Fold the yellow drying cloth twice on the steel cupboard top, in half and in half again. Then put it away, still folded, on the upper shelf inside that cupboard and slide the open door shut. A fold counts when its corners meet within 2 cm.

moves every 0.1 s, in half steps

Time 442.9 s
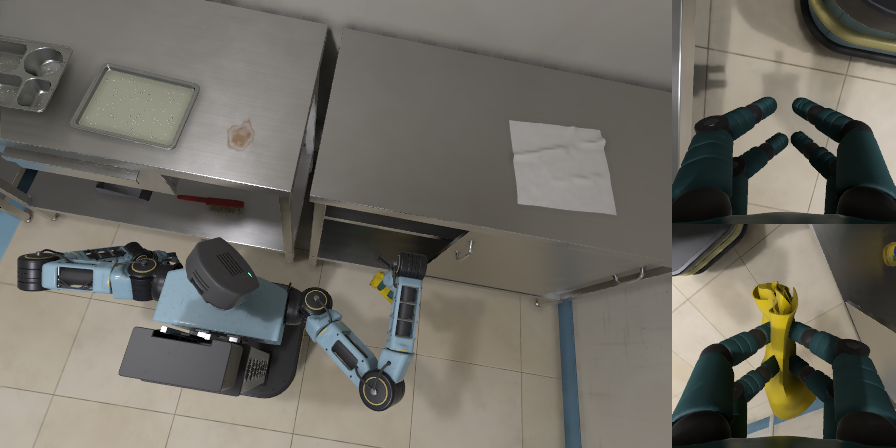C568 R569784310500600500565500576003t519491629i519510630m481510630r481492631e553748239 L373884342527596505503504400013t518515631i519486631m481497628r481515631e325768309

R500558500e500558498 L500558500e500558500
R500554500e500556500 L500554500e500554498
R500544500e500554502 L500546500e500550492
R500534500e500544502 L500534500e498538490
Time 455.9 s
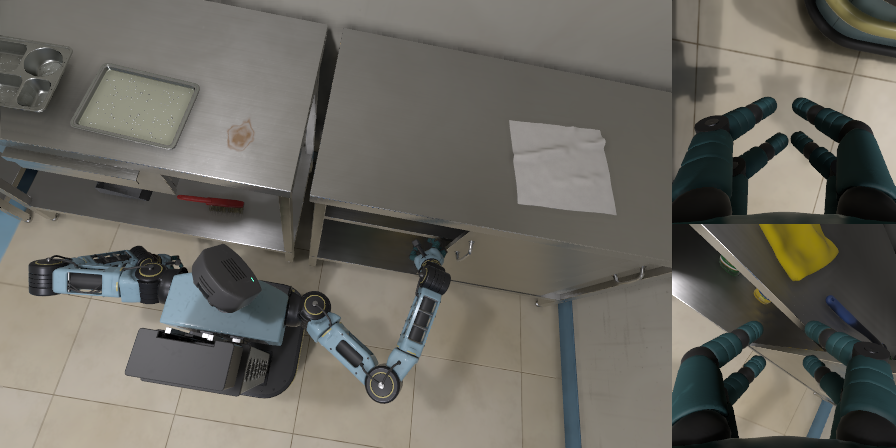C568 R603791340519575563577449538036t519474631i519526631m481526631r481474631e559770241 L373894342527596505503504400013t518515631i519486631m481497628r481515631e325780308

R553446393507518518500e481534475
R556458407517518521500e487548479
R557482431529518527500
R556500455539518528500
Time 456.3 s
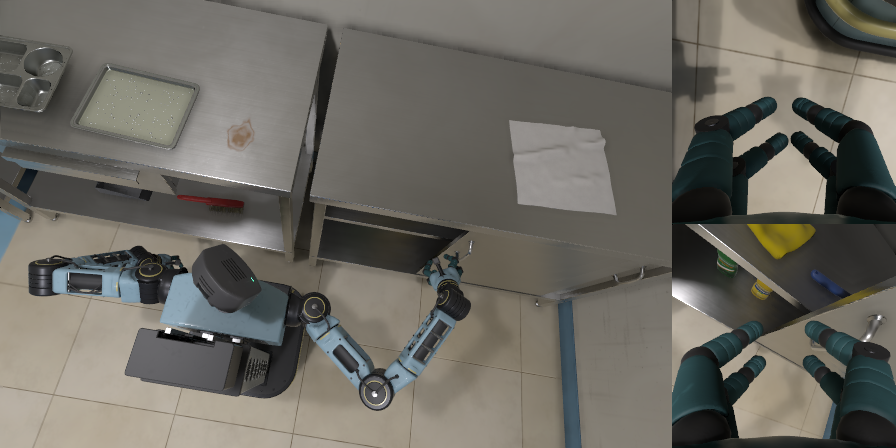C568 R612785326516571569586455526036t519474631i519526631m481526631r481474631e556776237 L373894342527596505503504400013t518515631i519486631m481497628r481515631e325780308

R555514471545516530500
R553520479548514532500
R551520484550512532500
R551522484550512534500
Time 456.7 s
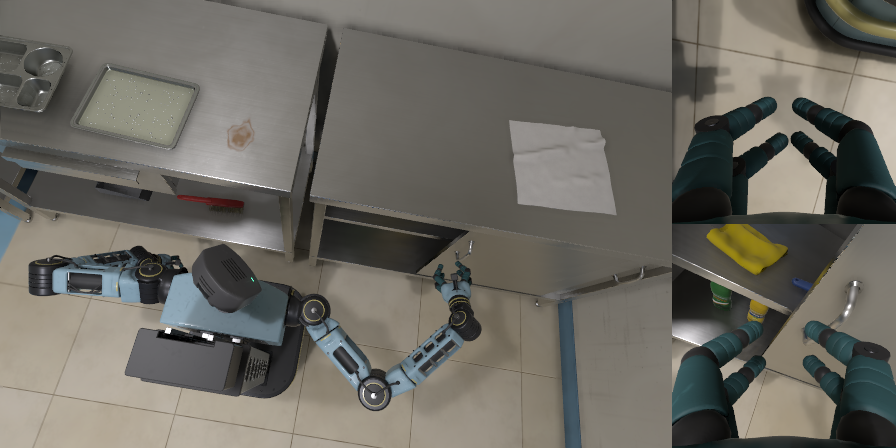C568 R620788323511553584594466509036t519474631i519526631m481526631r481474631e555785236 L373894342527596505503504400013t518515631i519486631m481497628r481515631e325780308

R551522486550510534500
R551522486548508536500
R551522486548506536500
R551522486546506536500
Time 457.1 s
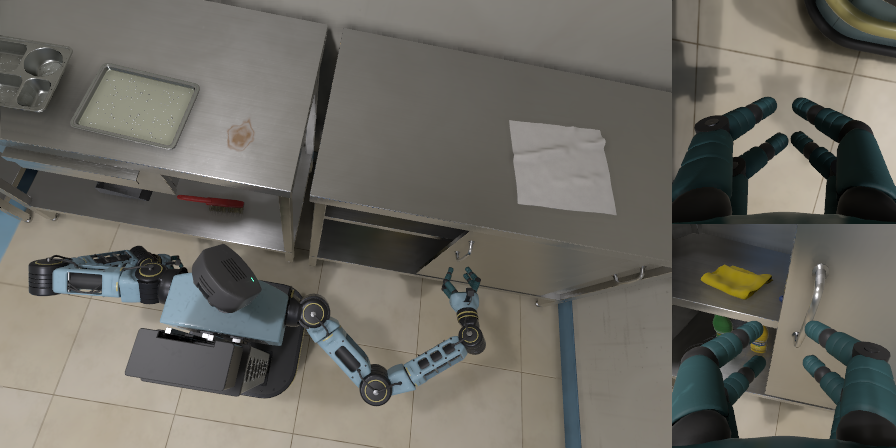C568 R628791321506531595599485499036t519474631i519526631m481526631r481474631e557794239 L373894342527596505503504400013t518515631i519486631m481497628r481515631e325780308

R545520488542504532500
R540516490535502526500
R526510493525502519500
hold
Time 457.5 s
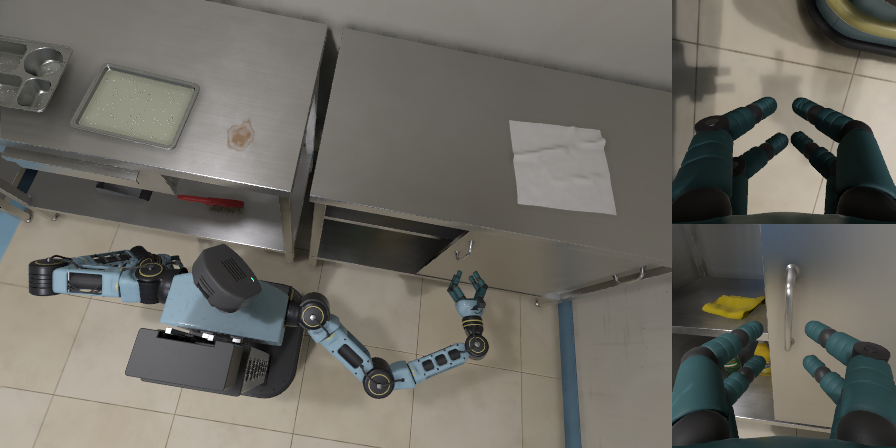C568 R634793320504514599600499496036t519474631i519526631m481526631r481474631e560800244 L373894342527596505503504400013t518515631i519486631m481497628r481515631e325780308

hold
hold
R500500500
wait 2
R499502522
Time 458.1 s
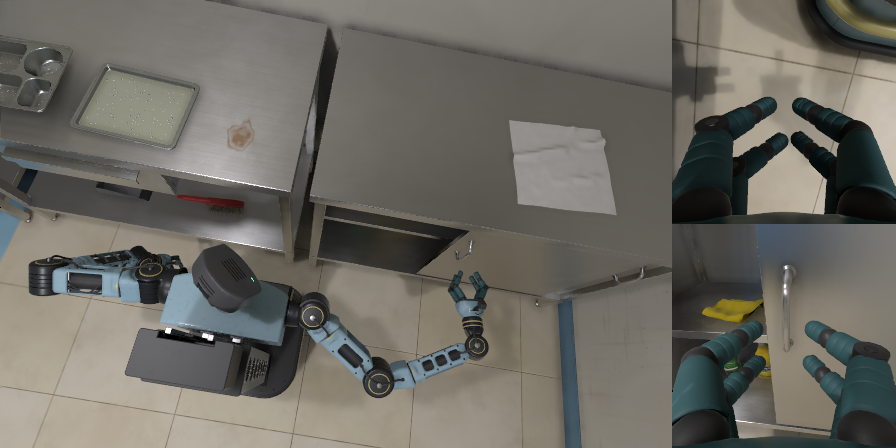C568 R634793319504513599600500496036t519474631i519526631m481526631r481474631e560801244 L373894342527596505503504400013t518515631i519486631m481497628r481515631e325780308

R500506546
R501510574
R498510588500498500500
R470508578496490498500
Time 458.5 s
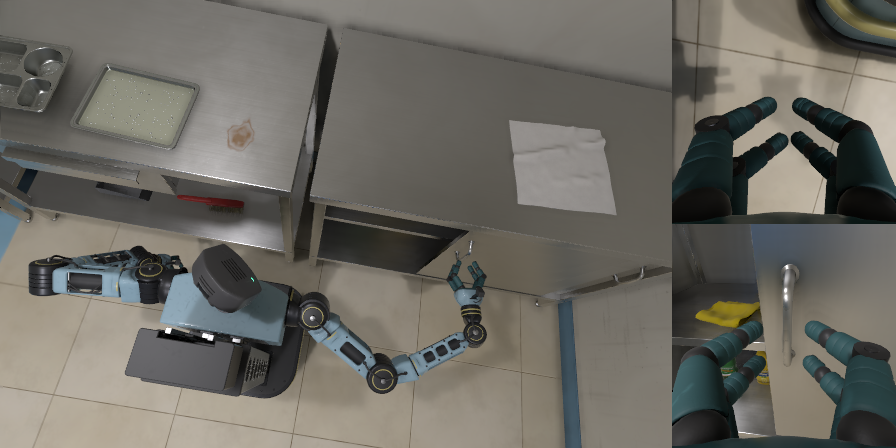C568 R634795330503513599600500497036t519474631i519526631m481526631r481474631e562801247 L373894342527596505503504400013t518515631i519486631m481497628r481515631e325780308

R437504555492480498500
R409500532490470498500
R393498519490464498500
R385498517492460498500i500495499
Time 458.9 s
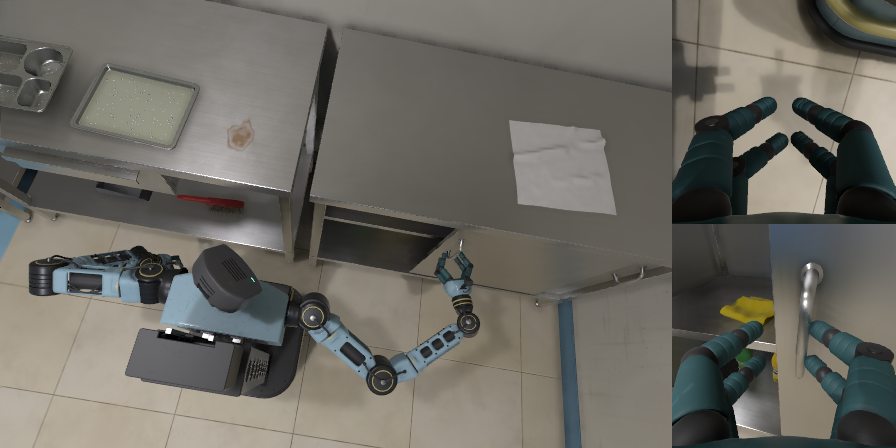C568 R621795336490518598599500511039t519474631i519530632m481528631r481474631e562800246 L373894342527596505503504400013t518515631i519486631m481497628r481515631e325780309

R385498513494460500500i500495499m500497500
R384500511496460500500i500495499e488512491
R384500511500458502500i500494499
R384500509502458502500
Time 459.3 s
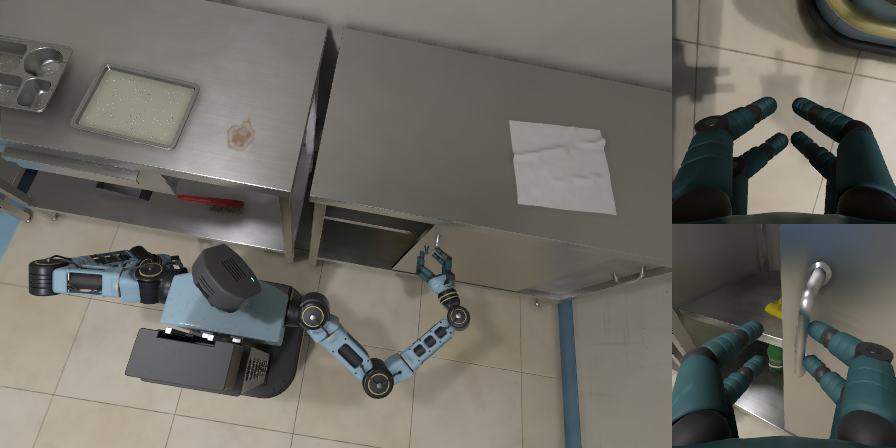C568 R603795338470519593595500531038t519474631i519528631m481526631r481474631e559801243 L373894342527596505503504400013t518515631i519486631m481497628r481515631e325780308

R386500509504458504500
R386500509508460504500i500494500
R386500509510462504500
R384498511508464504500i500493499
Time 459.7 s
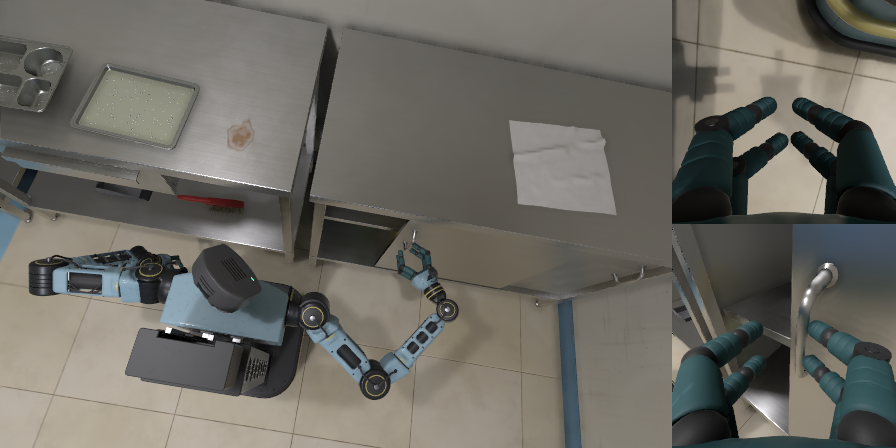C568 R585795339451515586587500550038t519474631i519529632m481526631r481474631e557804242 L373894342527596505503504400013t518515631i519486631m481497628r481515631e325780308

R384498511504466502500i500492499
R384498511500468500500i500491498
R384498511498470498500
R385498513498472498500i500490498
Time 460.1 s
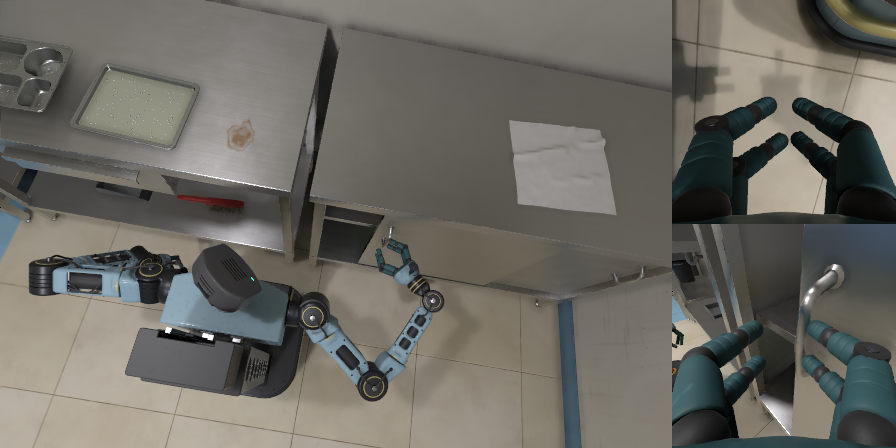C568 R567795341437515577577500563038t519474631i519528632m481525631r481474631e555805241 L373894342527596505503504400013t518515631i519486631m481497628r481515631e325780309

R385498513498472498500m500501500
R385498513500472500500i500490497m500501500e500506502
R386500513500472500500i500490497e504508508
R388500513502474502500
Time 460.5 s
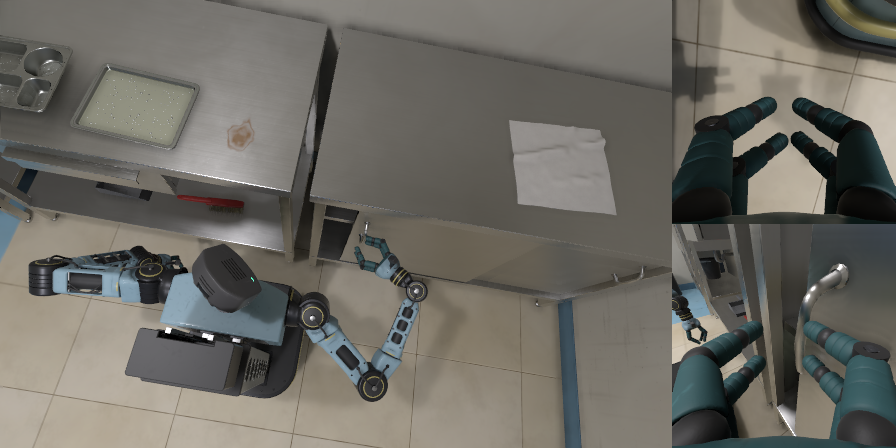C568 R549795343427515567568500574033t519474631i519524630m481526631r481474631e555805241 L373894342527596505503504400013t518515631i519486631m481497628r481515631e325780308

R392500513502474502500
R402500513502476502500i500495499
R416498510502480502500i500496500
R434498507502484502500i500497500
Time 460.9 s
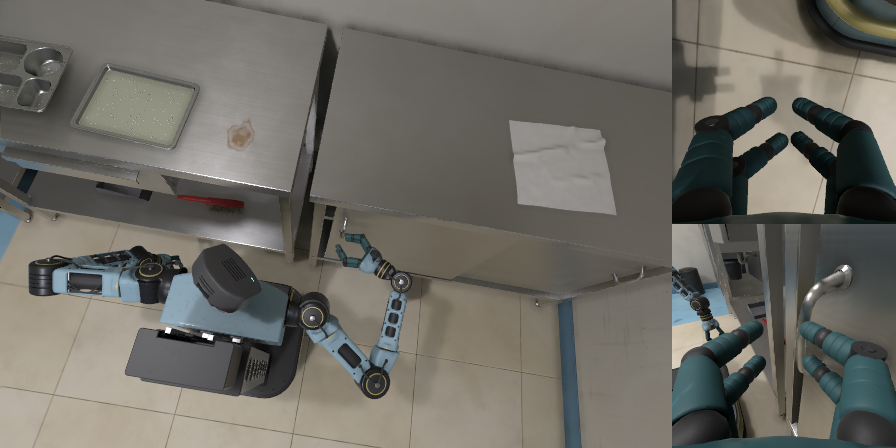C568 R534795345419514558558500581031t519474631i519521630m481526631r481474631e556806242 L373894342527596505503504400013t518515631i519486631m481497628r481515631e325780308

R452500504502488502500i500499500
R470500503
Ri500501500
Ri500502501
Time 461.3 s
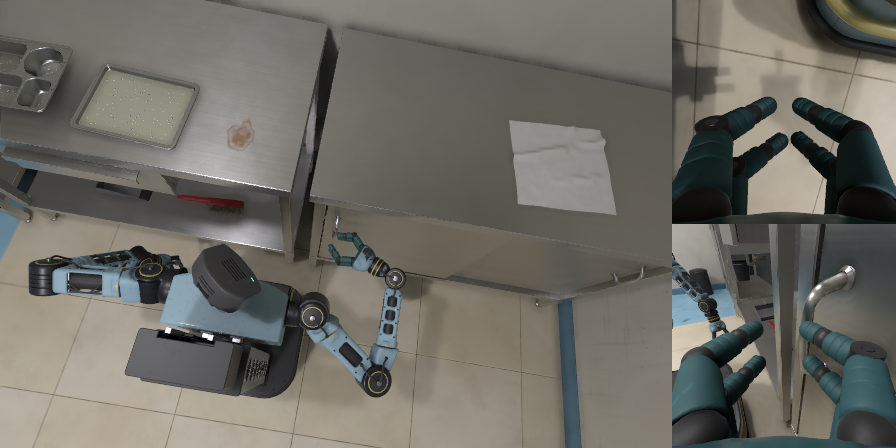C568 R529795346417513554555500584031t519474631i519521630m481526631r481474631e557805243 L373894342527596505503504400013t518515631i519486631m481497628r481515631e325780308

Ri500503501
Ri500504501
Ri500504501
Ri500504501
R500500502
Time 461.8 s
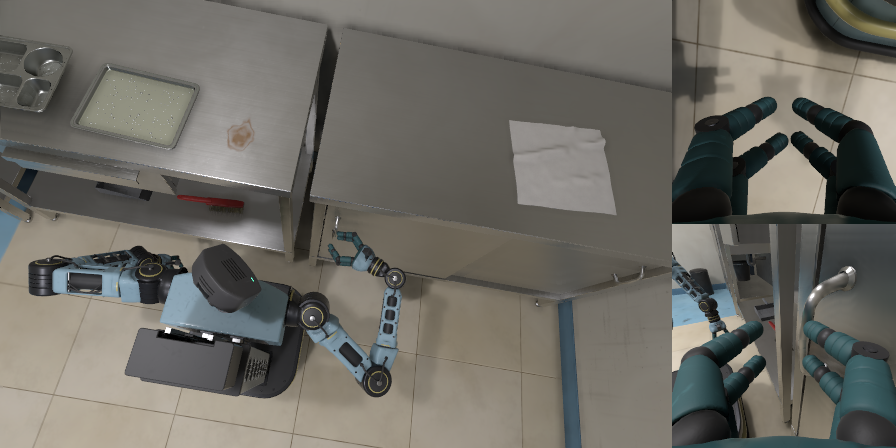C568 R528795346417513554555500584035t519474631i519525631m481526631r481474631e558805243 L373894342527596505503504400013t518515631i519486631m481497628r481515631e325780308

R500500504
R500500506
R498500506
hold
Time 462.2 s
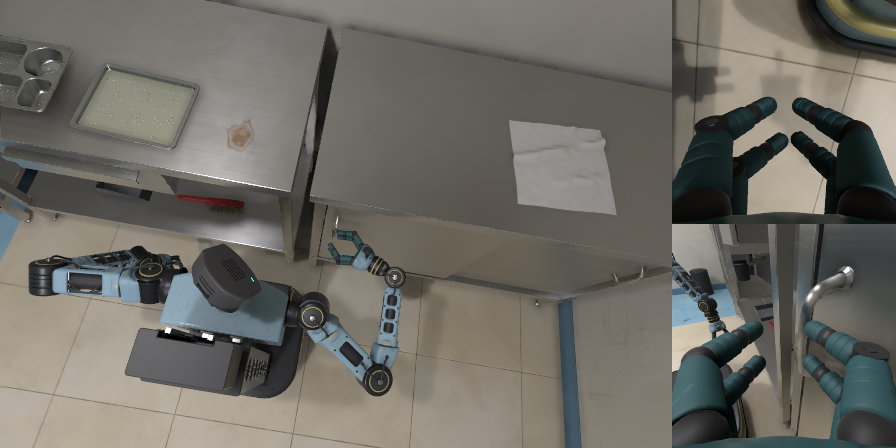C568 R528795347417513554555500584035t519474631i519526631m481526631r481474631e558805244 L373894342527596505503504400013t518515631i519486631m481497628r481515631e325780308

R498500504
R498500504
R496498502
R494498502
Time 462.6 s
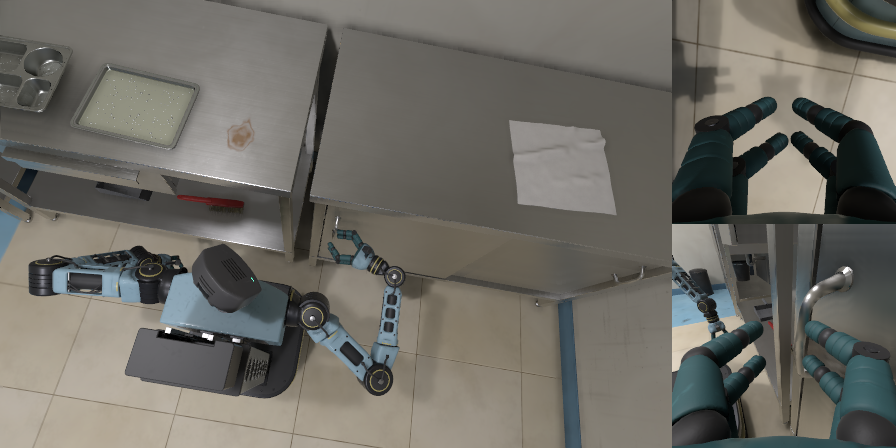C568 R528795347417513554555500584036t519474631i519526631m481526631r481474631e559805244 L373894342527596505503504400013t518515631i519486631m481497628r481515631e325780308

hold
R494500500
R494500500
R494500500
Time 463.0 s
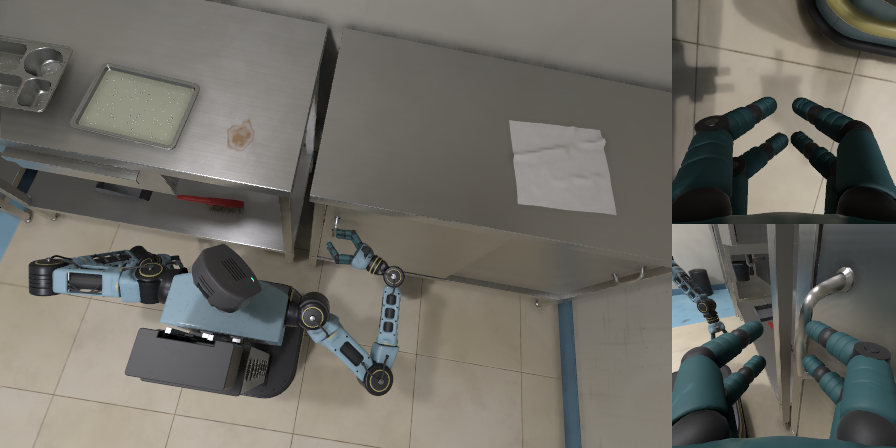C568 R528795347417513554555500584036t519474631i519527631m481526631r481474631e559805244 L373894342527596505503504400013t518515631i519486631m481497628r481515631e325780308

R492500500i500499500
R492500500
R492500500i500498499
R490500500
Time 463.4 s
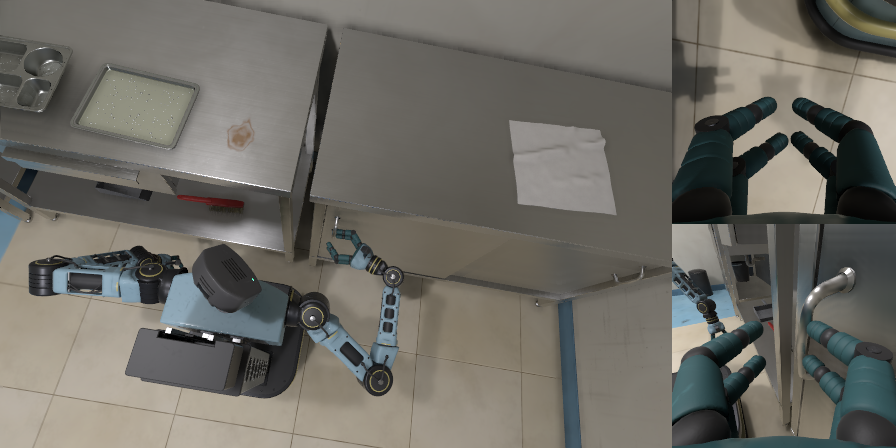C568 R527795347417513555555500583037t519474631i519528631m481526631r481474631e558805244 L373894342527596505503504400013t518515631i519486631m481497628r481515631e325780308

hold
R500500500500500500500i500496500
hold
Ri500495501
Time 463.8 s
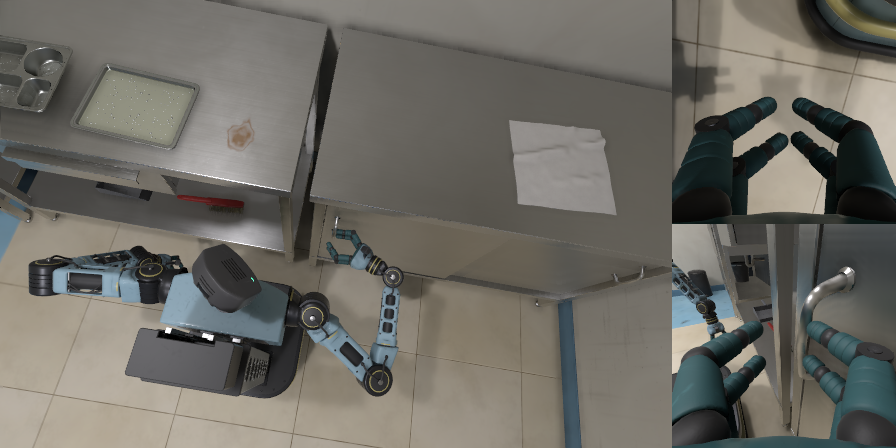C568 R527795347417512555555500583037t519474631i519527631m481526631r481474631e558805244 L373894342527596505503504400013t518515631i519486631m481497628r481515631e325780308

hold
Ri500495500
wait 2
R510498496
R528496489
R547494478
